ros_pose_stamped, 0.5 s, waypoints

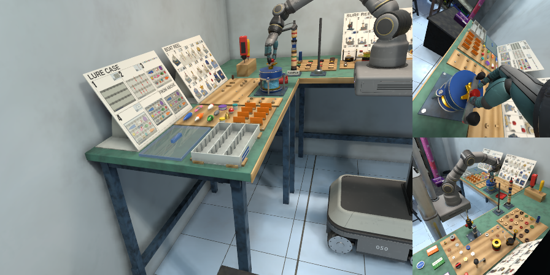R 533 29 955, 1 -1 -100, 34 94 -1, 15, tips 13 21 105, 13 59 105, 6 37 62. Base. Camera 232 1420 1223, 41 -81 -42, -91 -40 -11
pose: {position: {x: 0.5335, y: 0.0288, z: 0.9547}, orientation: {x: 0.174, y: 0.985, z: -0.006, w: 0.005}}
gripper: {position: 0.0147}
thumb: {thumb_x: 0.0127, thumb_y: 0.0205, thumb_z: 0.1046}
index: {index_x: 0.0130, index_y: 0.0587, index_z: 0.1054}
middle: {middle_x: 0.0057, middle_y: 0.0370, middle_z: 0.0617}
base: {forward: 0.0000, left: 0.0000, turn_left: 0.000}

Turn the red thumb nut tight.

pose: {position: {x: 0.5330, y: 0.0270, z: 0.9518}, orientation: {x: -0.357, y: 0.934, z: 0.002, w: 0.000}}
gripper: {position: 0.0145}
thumb: {thumb_x: 0.0126, thumb_y: 0.0208, thumb_z: 0.1045}
index: {index_x: 0.0130, index_y: 0.0590, index_z: 0.1052}
middle: {middle_x: 0.0057, middle_y: 0.0371, middle_z: 0.0619}
base: {forward: 0.0001, left: 0.0000, turn_left: 0.000}
